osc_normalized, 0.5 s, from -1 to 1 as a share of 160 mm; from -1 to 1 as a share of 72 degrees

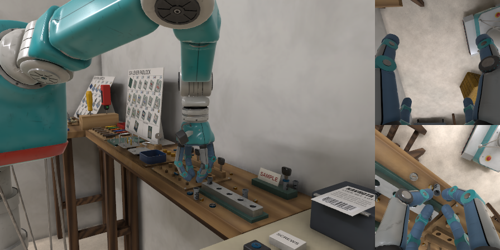R 289 -439 57, 0 -1 -100, 41 91 -1, 22, tips 0 -18 123, 17 0 123, 0 18 123, -18 0 123. L 269 502 238, 0 0 -100, 42 -91 0, 126, tips 0 73 123, 73 0 123, 0 -73 123, -73 0 123. Base. Camera -240 -864 294, 75 64 -18, 65 -76 0

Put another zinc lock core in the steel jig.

[-0.004, -0.005, -0.191, 0.000, 0.000, 0.000, 0.64, 0.000, 0.000, 0.000, 0.000, 0.000, 0.000, 0.000, 0.000, 0.000, 0.000, 0.000, 0.000, 0.000, 0.000, 0.000, 0.000, 0.000, 0.000, -1.00, 0.000, 0.000, 0.000, 0.000, 0.000, 0.000, 0.000, 0.000, 0.000, 0.000, 0.000, 0.000, 0.000, 0.000, 0.000]
